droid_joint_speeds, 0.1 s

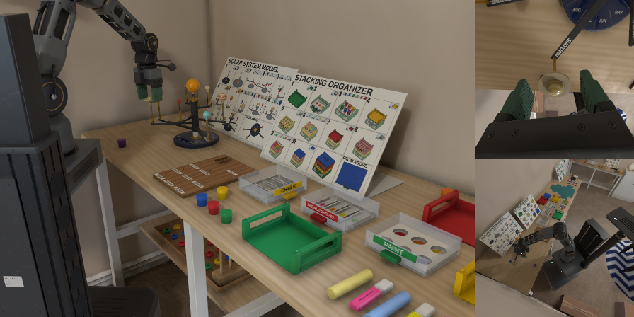R joints 28 22 108 0 50 10, 440 -203 934, 0 0 -100, -61 -79 0, 70. Torso joints 469. Base. Camera -1048 -607 1285, 93 6 -37, 5 -100 -2

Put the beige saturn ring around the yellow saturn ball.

[0.00, -0.17, -0.10, 0.00, 0.28, 0.00, 0.25, 0.000, 0.000, 0.000, 0.00]
